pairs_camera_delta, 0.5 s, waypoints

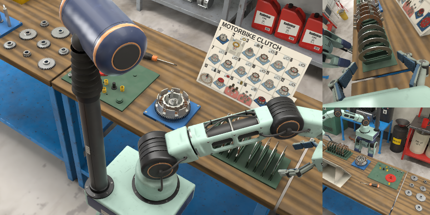R 460 189 1430, -62 19 76, 55 -59 60, 133. Base. Camera 2113, 5 -69 -72

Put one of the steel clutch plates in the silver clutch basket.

position x=-12 y=+13 z=+22 rotation rx=-0.1 ry=+0.2 rz=-0.1 | base forward=+0 left=+0 turn_left=+0.0
